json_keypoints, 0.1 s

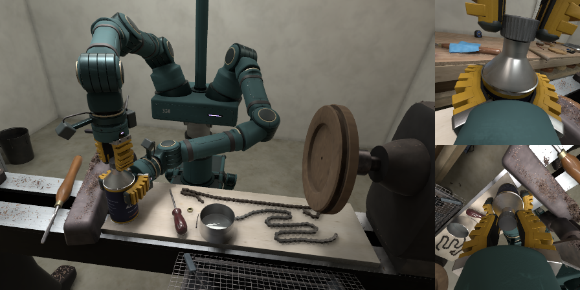R 730 -77 188, 0 0 -100, -47 -88 0, 27. L 743 -83 109, 91 -42 0, -42 -91 0, 64. Camera 1183 181 517, -86 -6 -50, -10 99 6
{"right": {"points": [730.2, -76.6, 307.7, 741.2, -55.9, 187.7, 718.9, -97.3, 187.7]}, "left": {"points": [633.9, -32.7, 108.9, 724.9, -121.5, 108.7, 760.4, -45.2, 108.8]}}

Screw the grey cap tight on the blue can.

{"right": {"points": [731.0, -76.2, 298.0, 737.0, -65.2, 178.0, 725.1, -87.2, 178.0]}, "left": {"points": [633.4, -33.1, 107.5, 726.5, -117.6, 107.2, 758.0, -50.0, 107.2]}}
